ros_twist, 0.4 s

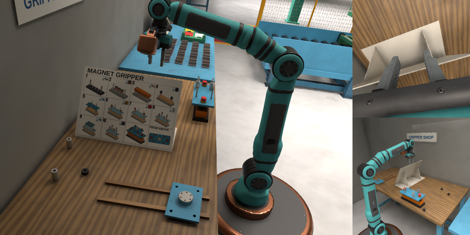R 620 -87 309, 0 -1 -100, -96 28 0, 42. Base. Camera 623 1075 745, -9 -85 -52, -99 4 11

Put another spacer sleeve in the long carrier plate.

twist: {linear: {x: 0.184, y: 0.146, z: -0.050}, angular: {x: -0.01, y: 0.01, z: 0.17}}
gripper: {position: 0.042}
cmd_vel: {linear: {x: 0.000, y: 0.000}, angular: {z: 0.000}}
